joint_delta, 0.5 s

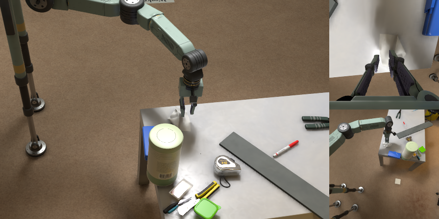R joints 17 91 94 50 87 88 30, 734 -456 510, 0 0 -100, -99 13 0, 24. Torso joints 345. Camera 310 -1668 1800, 19 68 -71, 98 -19 7

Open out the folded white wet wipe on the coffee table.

R501466501504525479455500 T499
